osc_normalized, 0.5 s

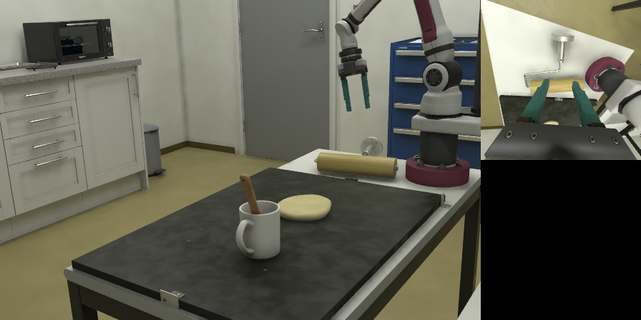R -34 -258 165, 15 24 -96, -17 96 21, 47. Camera 1503 445 479, -77 -58 -27, -59 80 -4

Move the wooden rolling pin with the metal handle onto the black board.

[-0.287, 0.029, -0.411, 0.004, 0.044, -0.004, -0.17]
